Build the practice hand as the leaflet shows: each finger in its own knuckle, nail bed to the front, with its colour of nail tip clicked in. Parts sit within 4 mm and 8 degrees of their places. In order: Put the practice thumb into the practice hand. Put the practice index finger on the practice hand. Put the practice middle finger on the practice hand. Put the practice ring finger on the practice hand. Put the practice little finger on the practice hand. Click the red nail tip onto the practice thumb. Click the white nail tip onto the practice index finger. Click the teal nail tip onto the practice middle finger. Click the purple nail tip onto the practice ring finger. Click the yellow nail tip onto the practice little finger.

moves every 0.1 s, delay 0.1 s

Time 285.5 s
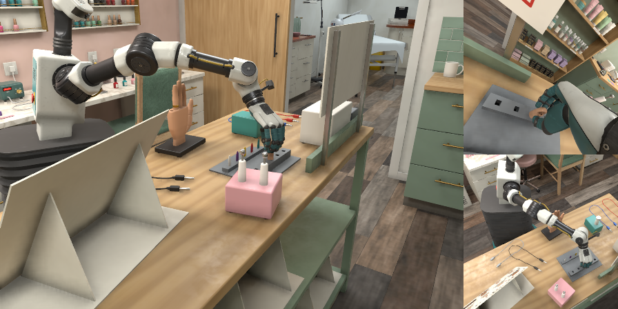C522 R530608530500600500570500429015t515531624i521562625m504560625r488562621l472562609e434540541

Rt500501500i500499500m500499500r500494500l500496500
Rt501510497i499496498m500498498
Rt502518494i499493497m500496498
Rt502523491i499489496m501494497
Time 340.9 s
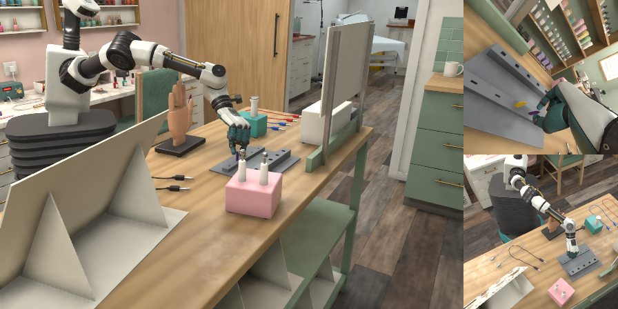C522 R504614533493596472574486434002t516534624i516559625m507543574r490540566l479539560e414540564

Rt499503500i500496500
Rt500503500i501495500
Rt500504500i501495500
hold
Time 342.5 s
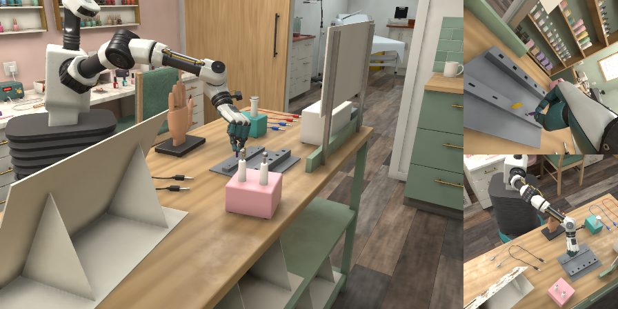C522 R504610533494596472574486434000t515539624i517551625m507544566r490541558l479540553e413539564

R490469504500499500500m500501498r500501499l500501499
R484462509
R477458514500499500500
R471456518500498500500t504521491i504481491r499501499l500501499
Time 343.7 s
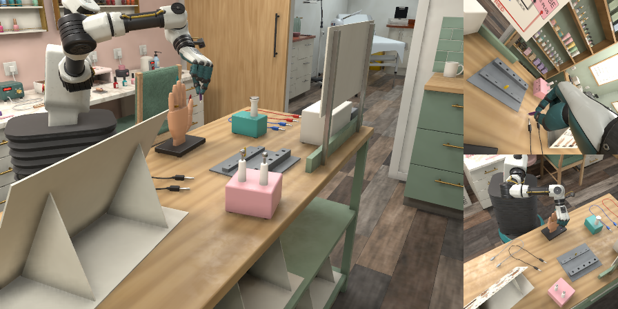C522 R473568554497596471578485439000t515539623i517552625m507545563r490542556l478542551e384527549

R463473527500498501500
R465477526500498501500
R468482525
R473489521501499501500
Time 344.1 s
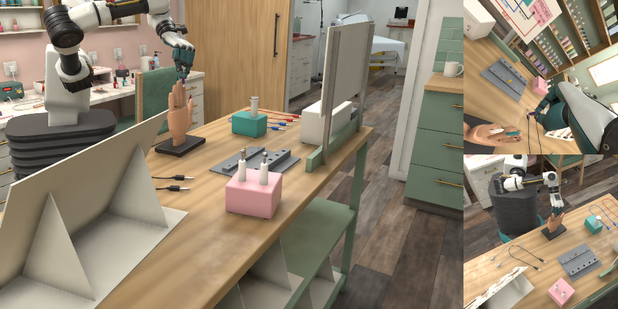C522 R458558564497596471580485442000t515539623i517552625m507545563r490542556l478542551e374521549

R478494517500499501500
R485497511500499500500
R493498506
hold
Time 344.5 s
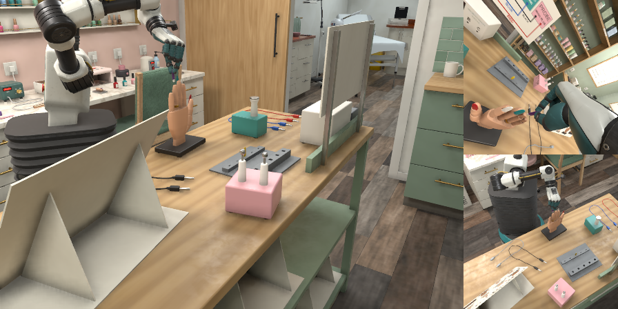C522 R451556570497596471581485443000t515539623i517552625m507545563r490542556l478542551e369518550

hold
hold
hold
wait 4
R499500502500499501500
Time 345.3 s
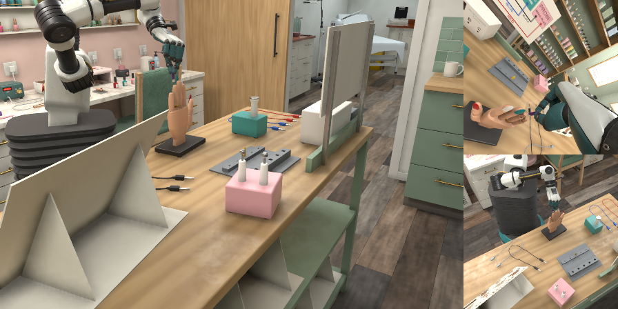C522 R451556570497596472581485443000t515539623i517552625m507545563r490542556l478542551e368518550

R498502503499497502500
R496503504498496503500
R496503503498497503500
R497503501t505521491r500501500
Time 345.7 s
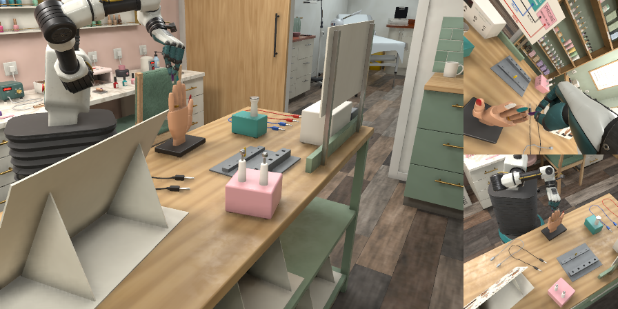C522 R450558571495595470583487446000t515539623i517552625m507545563r490542556l478542551e369518550

R499504500
R500505500
R501504500
R502504500
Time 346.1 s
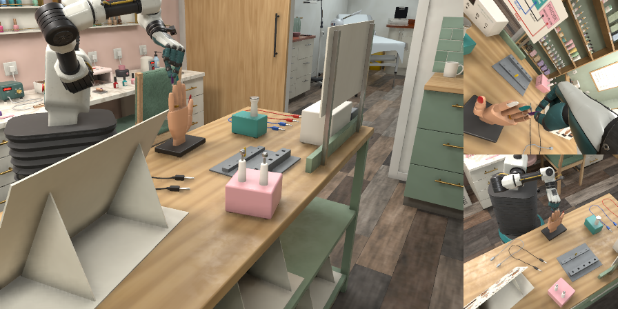C522 R450560570494595469584488446000t515539623i517552625m507545563r490543556l478542551e370520549

R501503500
R500503501
R499503501
R499503501
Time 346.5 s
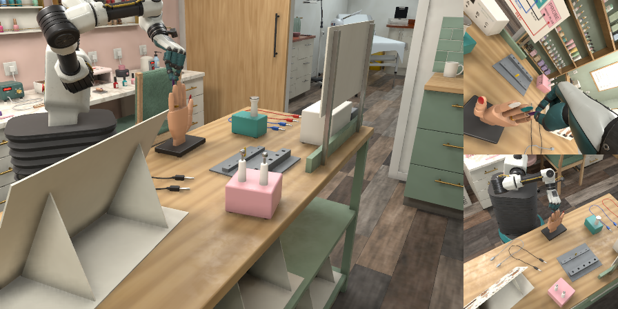C522 R451562570494595469583488446000t515539623i517552625m507545563r490543556l478542551e371521548

R498502501
R498502501
R498503501
R499503501
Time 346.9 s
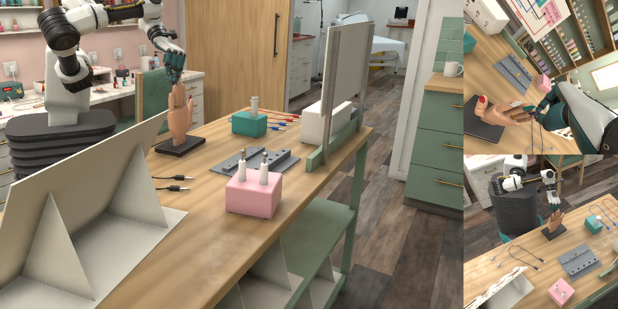C522 R451564570495595469583488446000t515540623i517552625m507545563r490543556l478542551e372523547

R499504501
R499504501
R499504502
R499503502
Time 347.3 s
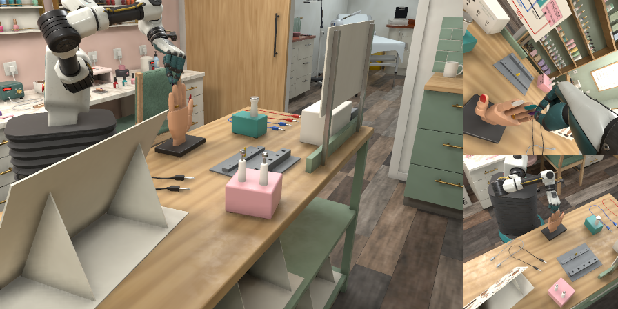C522 R451565570495595469583487446000t515540623i517552625m507545563r490543556l478542551e372524546

hold
R499500501
hold
R500500501
hold
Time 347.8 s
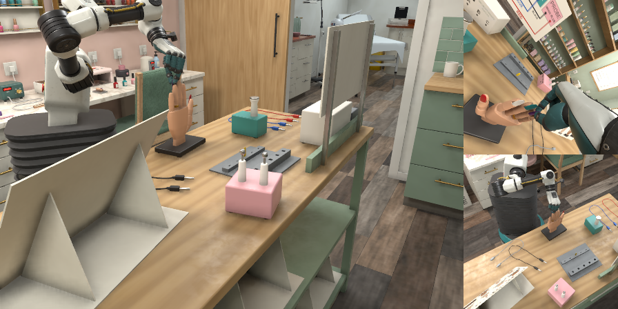C522 R451565570495595469583487446000t515540623i517552625m507545563r490543556l478542551e372525546

hold
R499498501
hold
hold
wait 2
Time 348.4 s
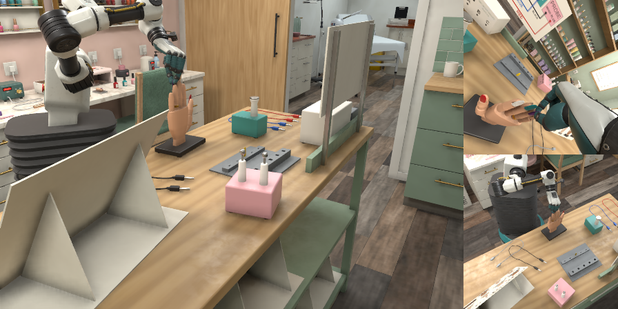C522 R451565570494595469583488446000t515540623i517552625m507545563r490543556l478542551e372524546

hold
R499498501
Rt506520491
Rt505518492i503483492
Rt502509497i501492497
Rt499500500i500501500
Rt499497500i498502500
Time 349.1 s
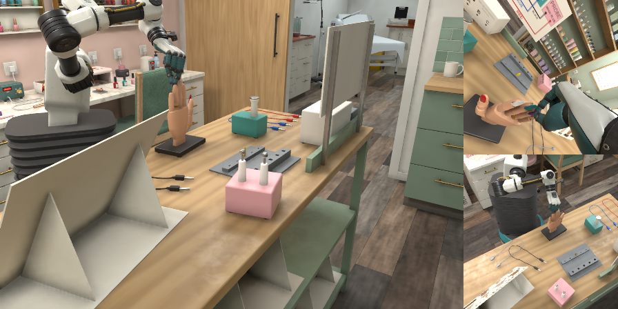C522 R451565570494595469583488446000t516540623i518552625m507545563r490543556l478542551e372524546

Rt500495500i499504500
Rt501490500i499511499m500499503r500499502l500499501
Rt501490501i499511500m500500504r500500504l501498505
Rt500494501m500499504r500499504l500498504
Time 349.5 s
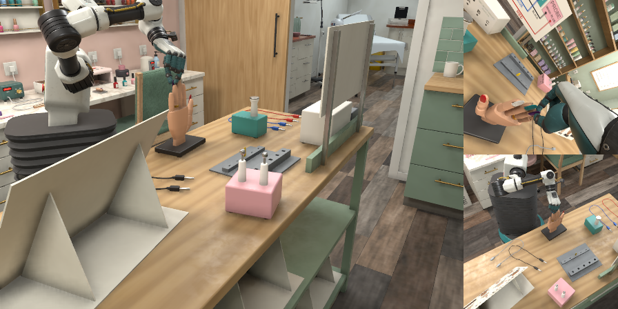C522 R451565570494595469583488446002t515534624i516557625m507544564r490543557l478542551e372524546

Rm499500507r500497504l501498504
R499492501r500498504l501498503
R499483500m500500505r500499505l501499503
R509480496499501500500m500500502
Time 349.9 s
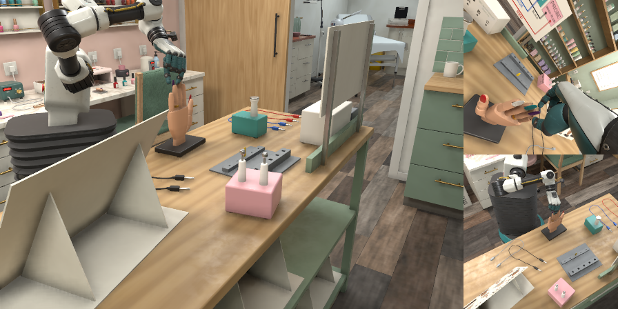C522 R451564570494595470584488446012t515528624i515566625m506543571r490540562l479539556e372524547

R525485490498502500500m500500502l500500501
R539496483497503501500r500500501l500500501
R546508479497503501500
R548517478497503501500l500501501
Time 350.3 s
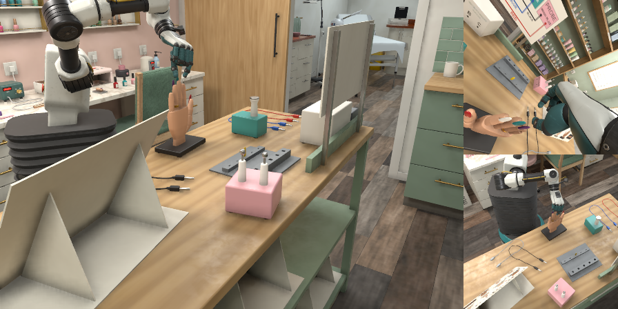C522 R460559566493594467582487444012t515528625i515566625m506543574r490540566l479538558e375516553

R546521480497503500500
R543523481497503500500
R541525480497503500500
R539526479497502500500
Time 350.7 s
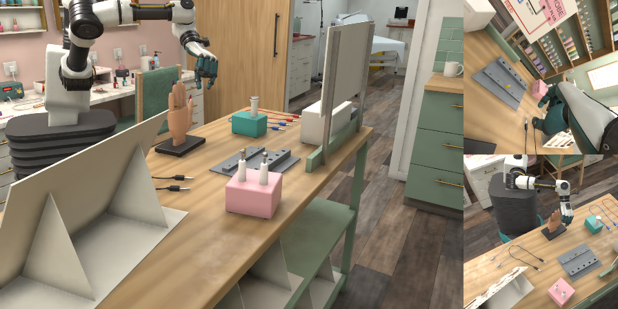C522 R479568557489593464580487441012t515528625i515566625m506543574r490540566l479539559e390516561

R539528479497502499500
R536531481497502499500
R534534483497503500500
R532538486
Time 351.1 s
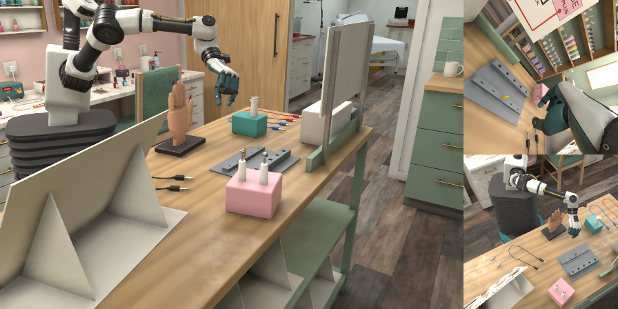C522 R495580549487591461578485439012t515528625i515566625m506543574r490540566l479539559e404521569

R528539489498502500500
R521538491
R515535493499501499500
R508530496499501499500
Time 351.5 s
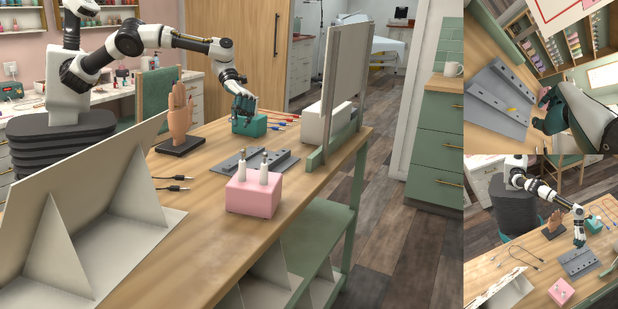C522 R507596543484590459576485437012t515528625i515566625m506543574r490540566l479539559e418532577

R503524498
R501514500
R499505500
hold
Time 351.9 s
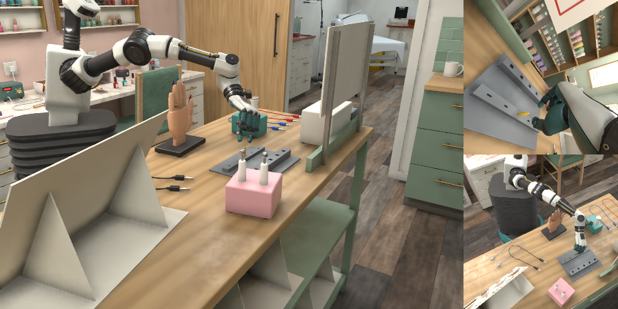C522 R510606542484590459575484436012t515528625i515566625m506543574r490540566l479539559e423539579

hold
hold
R498505501
R497512502
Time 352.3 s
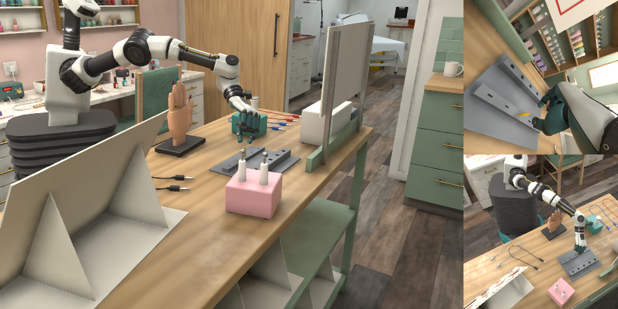C522 R511607542485590459575484436012t515528625i515566625m506543574r490540566l479539559e423539579

R497515503
R498512503
R498506502
hold
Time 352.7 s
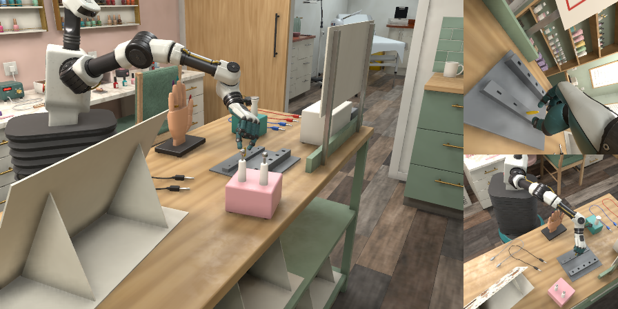C522 R510613543485590459575484436012t515528625i515566625m506543574r490540566l479539559e424541580

hold
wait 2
Rt500506500i500496500
hold
Ri500495500
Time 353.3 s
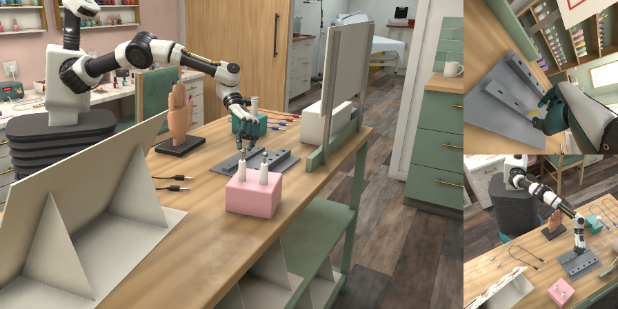C522 R510613543485590459575484436011t515529625i515565625m506543574r490540566l479539559e425541580

Rt500505500i500495500
Rt500505500i500495500
Rt500505500i501495500
Rt500505500i501495500
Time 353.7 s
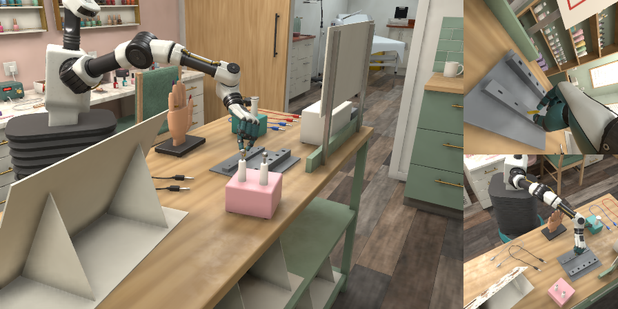C522 R510613543485590459575484436000t515536625i516559626m506544574r490540566l479539559e425541580

Rt500505500i501495500
Rt500505500i500495500
Rt501506498i501494498
Rt502514494i503486494m500500497r500500498l500500498
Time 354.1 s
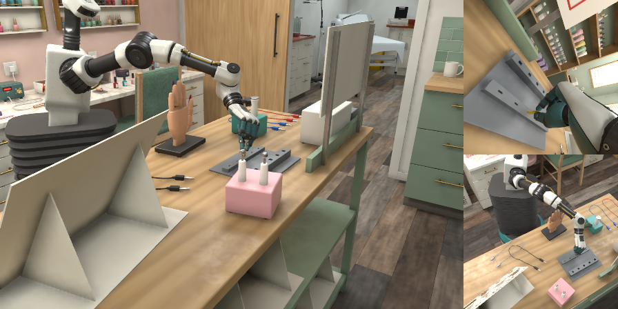C522 R510613543485590459575484436000t515540625i516556626m506544574r490540566l479539559e425541580

Rt503522490i504479489r500500497
Rt503523489i504478489m500500497l501500497
Rm500500497r500500497
Rt503522491m500500497r500500497l501501498
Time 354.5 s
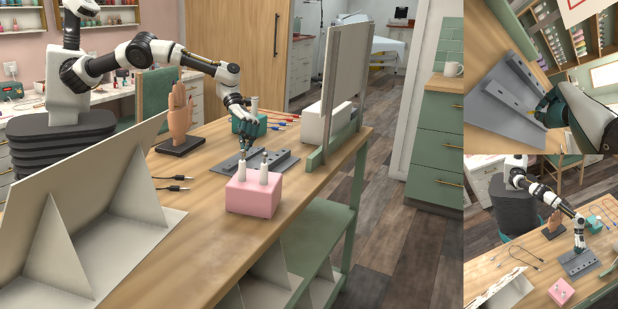C522 R510613543485590459575484436000t515542624i517554625m506544571r490540563l479539557e425541580

Rm500500497l500500498
R498495501m500500497r500500497l500500498
R498490501
R497485501t504522490m500500497r500501497l500501498
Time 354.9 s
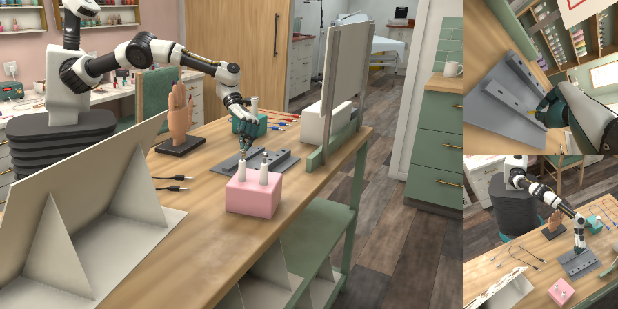C522 R510613543485590459575484436000t514542624i516554625m506544568r490540560l479540555e424541580

R496481502
R493475503m500500497r500501498l500501498
R488469504
R481464507500499500500
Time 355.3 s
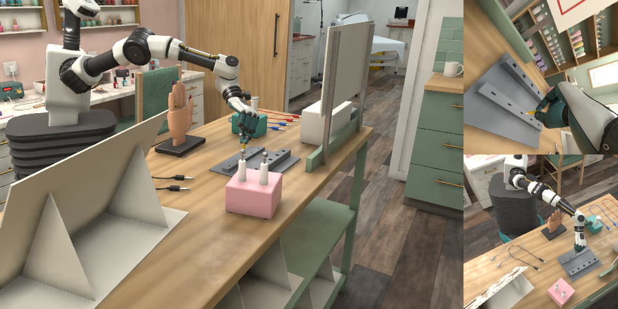C522 R509606543485590459575484436000t514542624i516554625m506544565r490541558l479541552e422537579

R473463510500498500500m500501499r500501499l500501499
R466462512
R462463513500499500500
R461465513500498501500r499501499
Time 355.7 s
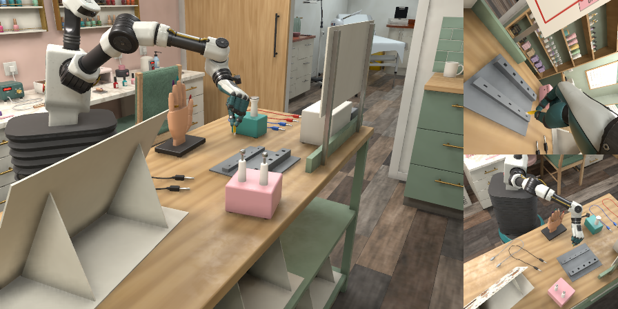C522 R500592547486590458577483438000t514542624i516554625m506545563r490542557l478542551e411526572

R460466514500498501500
R458468515500498501500
R455469515
R454471514500499501500
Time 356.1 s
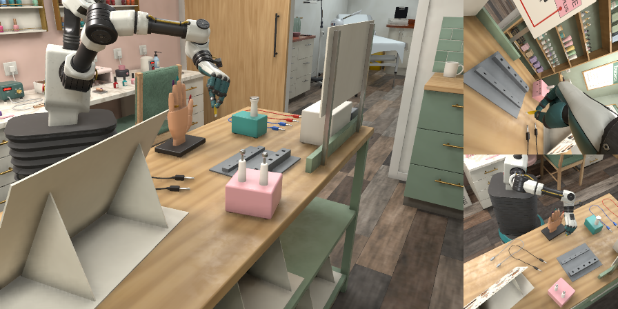C522 R484579552488590458579483440000t514542624i516554625m506545563r489542556l478542551e396520563

R455472515500498501500
R457475516500498501500
R458477515500498501500
R460480514
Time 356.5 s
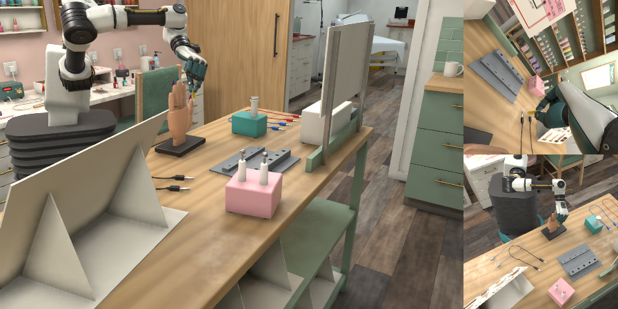C522 R466568558489590457580483443000t514542624i516554625m506545563r489542556l478542551e382519554

R463483514500499501500
R469489513500499501500
R475496511500499501500
R483499508
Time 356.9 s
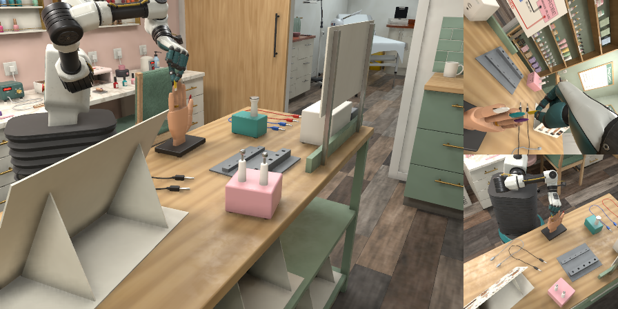C522 R452562563490590457581483445000t514542624i516554625m506545563r489542556l478542551e373520550

R492500504
R497498502
hold
R499498501
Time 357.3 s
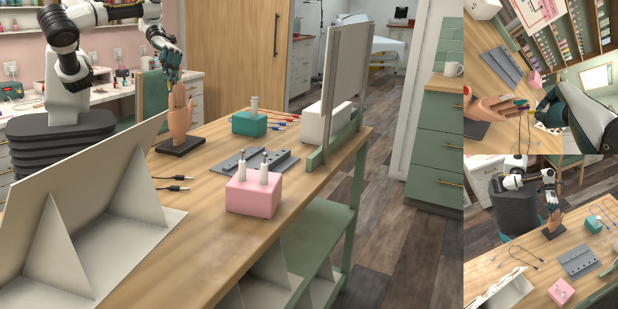C522 R448562565490590457582483445000t514542624i516554625m506545563r489542556l478542551e371521549

hold
R499501502499498501500
R499503503497496502500
R498504503497496501500t505522490r500501500
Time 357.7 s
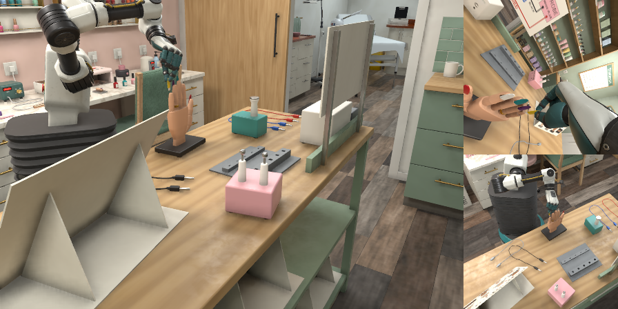C522 R448562565489589456583484447000t514542624i516554625m506545563r489542556l478542551e371521549

R498503503
R499504502500499500500
R500504501
R501505500
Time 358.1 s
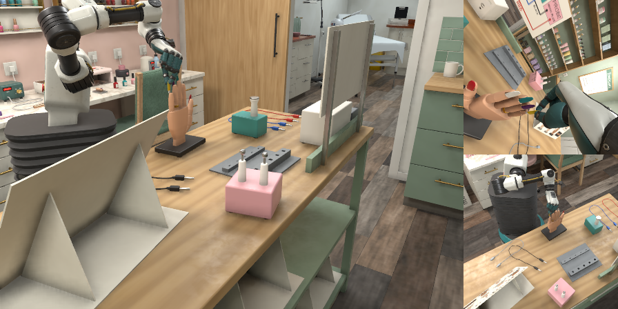C522 R448565566490588454585483449000t515542624i516554625m506545563r490543556l478542551e372522548

R501504500
R500503500
R499502501
R498502501
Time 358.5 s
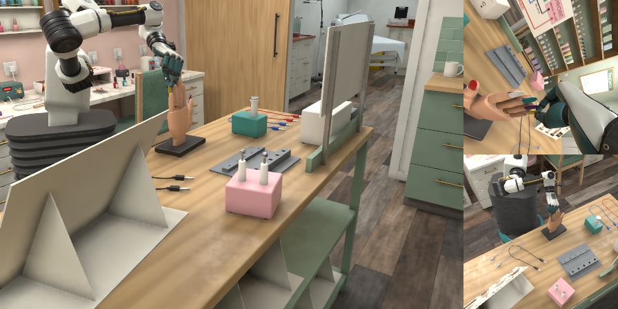C522 R448567565490588454585483450000t515542624i516554625m506545563r490543556l478542551e373525546

R498503501
R498503501
R498503502
R498502502
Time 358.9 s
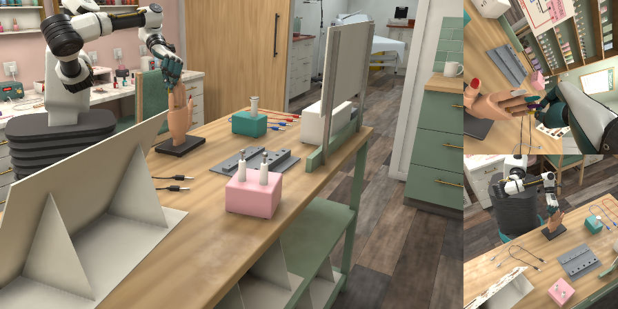C522 R448569565490588454585483449000t514542624i516554625m506545563r490543556l478542551e374527545

R499503501
R499503501
R499504501
R499504501
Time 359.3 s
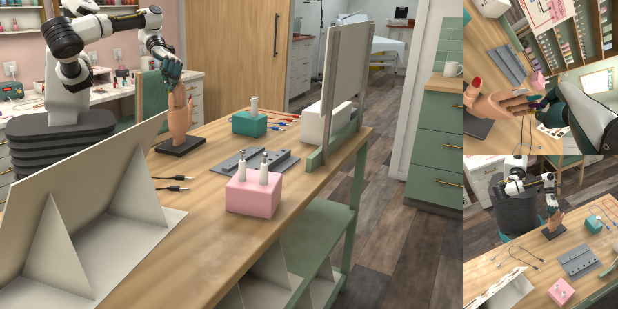C522 R448570565490588454585483450000t514542624i516554625m506545563r490543556l478542551e375529544

R500504501
hold
R499500501
R499499501
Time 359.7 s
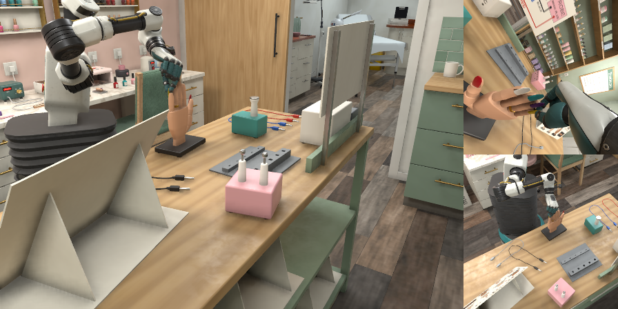C522 R448571565490588454585483449000t514542624i516554625m506545563r490543556l478542551e375530543

hold
hold
R499498502
Rt506521491i504478490
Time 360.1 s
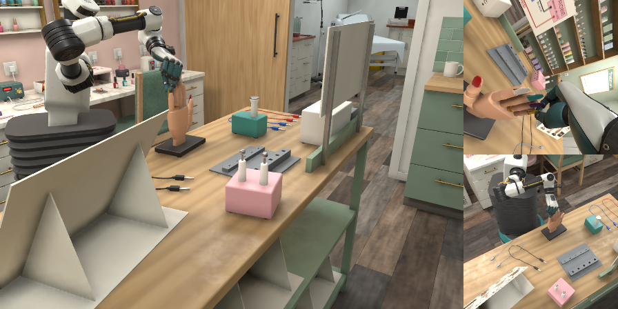C522 R447571565490588454585483449000t514542624i516554625m506545563r490543556l478542551e375530543

hold
hold
hold
hold
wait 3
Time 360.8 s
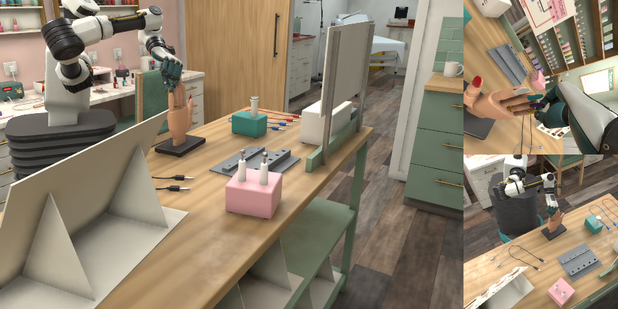C522 R447570565490588454585483449000t515542624i517554625m506545563r490543556l478542551e375530543

Rt503512496i501487495
Rt500501500i500499500
Rt500498500i500502500
Rt501496500i501504500
Rt501490499i500509499m500500502r500499502l500499501
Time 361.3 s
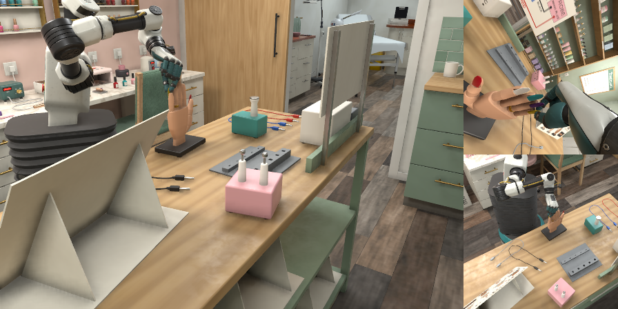C522 R447570565490588454585483450000t514540624i517556626m506545563r490543556l478542551e375530543

Rt501478499i499521499m500498504r500497503l501498503
Rt500482500i499516500m500499504r501497505l501497504
Ri499509500m500499507r500499506l501499505
Ri499501500m500500506r500500505
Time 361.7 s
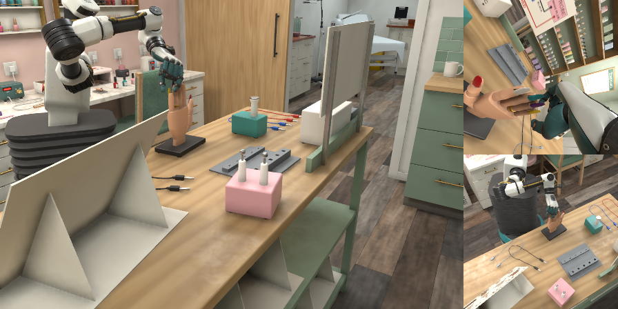C522 R447571565490588454585483450023t515521624i516574625m506544567r490540560l479539554e375530543

Rm500500506l500499503
R500494501r500500502l500500502
R500487502r500500502l500500502
R497479504
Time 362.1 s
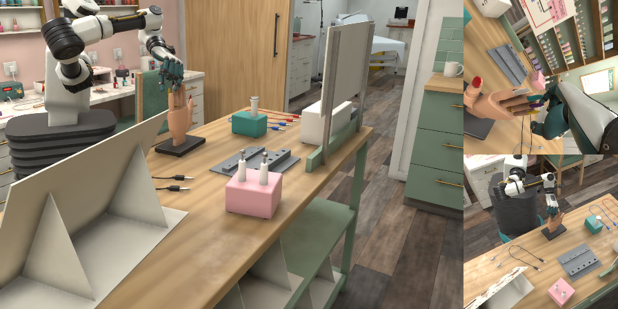C522 R448570565490588454585483450025t515519624i515575625m506543574r490540565l479539558e375529544

R491473507
R484470511
R478470515
R475472518
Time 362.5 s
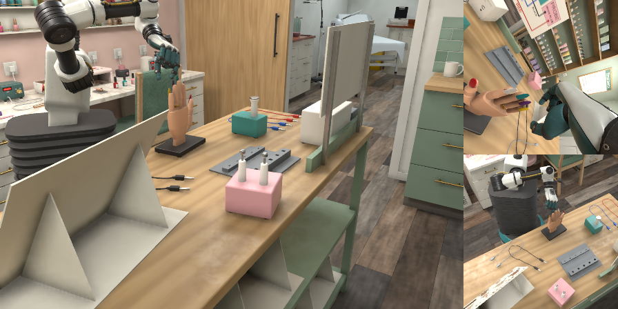C522 R444559568490588454585483450025t515519624i515575625m506543574r490540566l479539559e369518550

R476476517
R479481514
R484485510
R489489507
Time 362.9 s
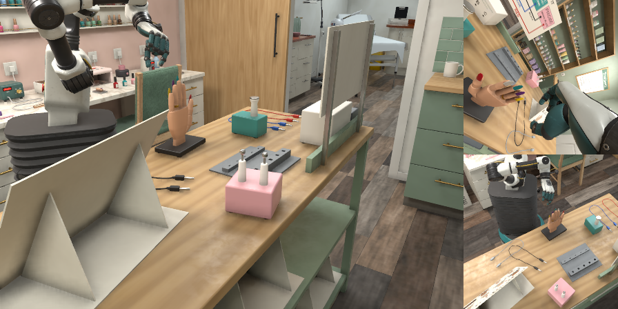C522 R435551574490588454585483450025t515519624i515575625m506543574r490540566l479539559e358509558

hold
R498497502
hold
hold
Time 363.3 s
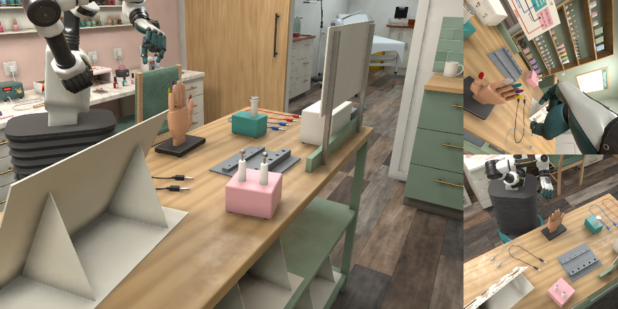C522 R433549575490588454585483450025t515519624i515575625m506543574r490540566l479539559e355507560

hold
hold
hold
hold
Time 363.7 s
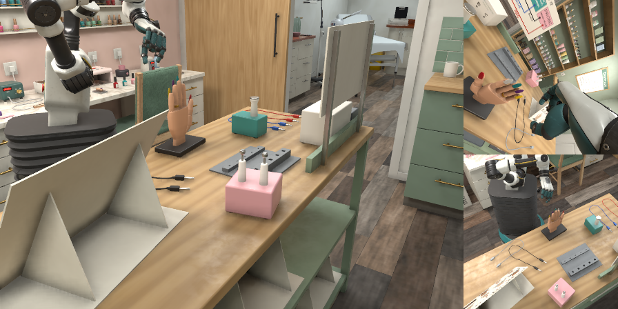C522 R433549575490588454585483450025t515519624i515575625m506543574r490540566l479539559e355507560

hold
